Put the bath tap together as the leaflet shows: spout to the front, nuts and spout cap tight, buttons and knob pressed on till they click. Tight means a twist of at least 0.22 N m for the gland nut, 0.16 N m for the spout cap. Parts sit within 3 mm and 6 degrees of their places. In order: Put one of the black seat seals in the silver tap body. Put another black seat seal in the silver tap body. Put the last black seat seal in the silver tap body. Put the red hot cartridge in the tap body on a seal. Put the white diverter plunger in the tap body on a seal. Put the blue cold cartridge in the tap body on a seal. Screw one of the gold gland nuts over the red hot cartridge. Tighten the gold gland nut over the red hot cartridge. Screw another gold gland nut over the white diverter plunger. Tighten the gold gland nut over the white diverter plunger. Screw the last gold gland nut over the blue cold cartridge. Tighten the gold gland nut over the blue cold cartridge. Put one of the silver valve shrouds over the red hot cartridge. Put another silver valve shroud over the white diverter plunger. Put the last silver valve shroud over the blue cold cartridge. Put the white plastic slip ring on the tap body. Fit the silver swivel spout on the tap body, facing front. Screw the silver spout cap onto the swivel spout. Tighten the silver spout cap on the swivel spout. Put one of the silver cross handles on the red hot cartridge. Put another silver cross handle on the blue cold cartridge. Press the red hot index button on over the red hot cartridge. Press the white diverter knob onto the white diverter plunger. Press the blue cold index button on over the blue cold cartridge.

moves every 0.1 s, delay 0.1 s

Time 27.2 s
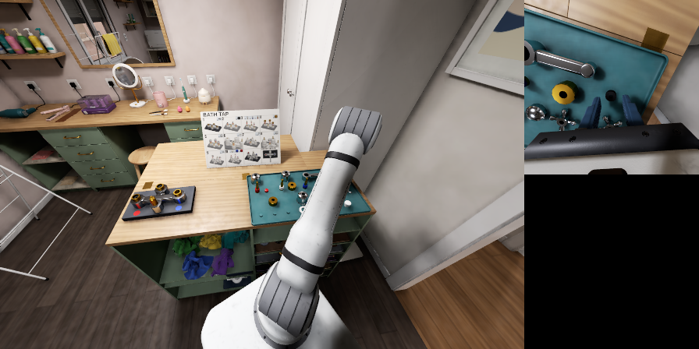C542 R597655416500600500587500549036e555553345 E469543

R500517496
R500519497
R500514499
R500508500
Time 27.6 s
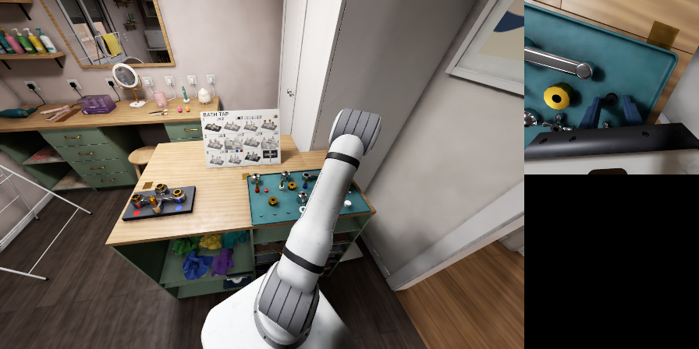C542 R597662415500600500587500549036e556555346 E469543

R500503500
R500500500
R500499500500500500477
hold
R500500500
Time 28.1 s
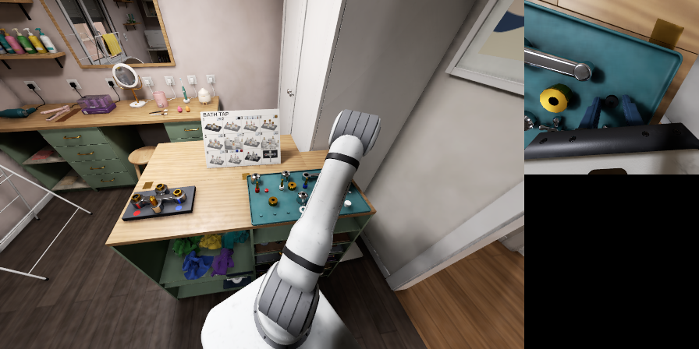C542 R597663415500600500587500549036e557556347 E469543

hold
hold
hold
hold
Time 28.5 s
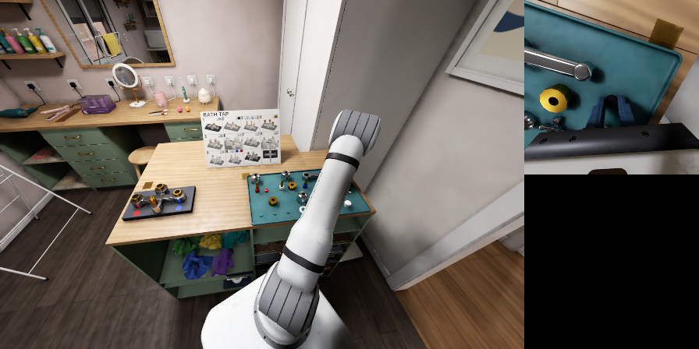C542 R597663415500600500587500549020e557556347 E469543

hold
R500485500500500500490
R499468500
R492456498
R482455497
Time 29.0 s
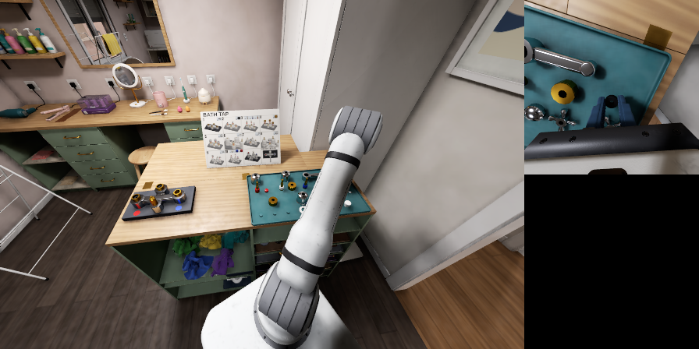C542 R597654415500600500587500548020e555553345 E469543

R467467494
R454482491
R446492490
R445496490
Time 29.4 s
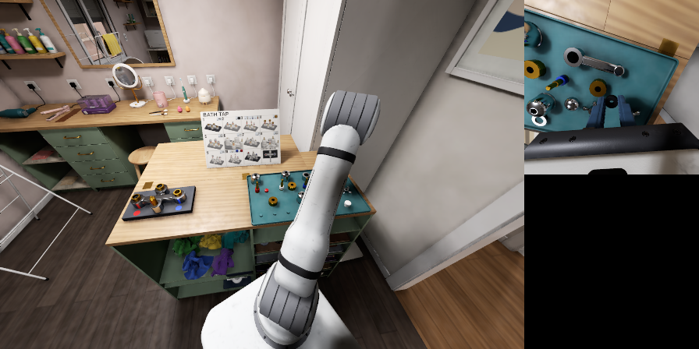C542 R578642412501600500587499548020e543540336 E469543

R445498490
R445499490
R445499491
R445498490
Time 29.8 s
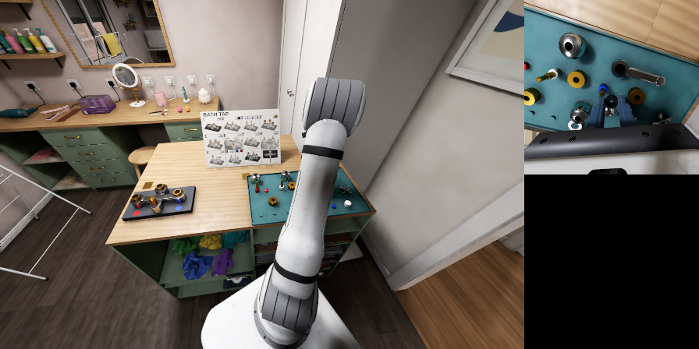C542 R553641407500600500587499548020e531533331 E469543

R446498490
R446498490
R445499491
R445499490
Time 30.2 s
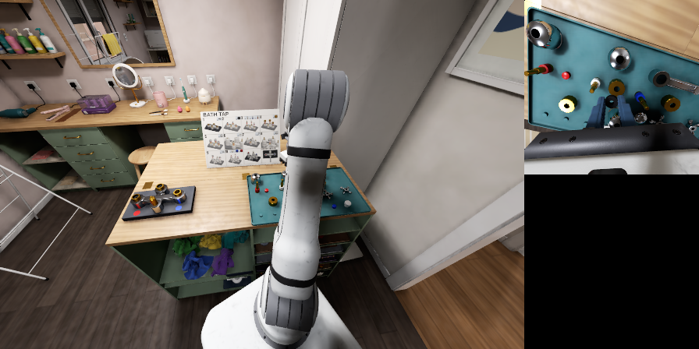C542 R529640403500600500587500548020e521530327 E469543

R446498490
R446499490
R445499491500500500500
R445499491
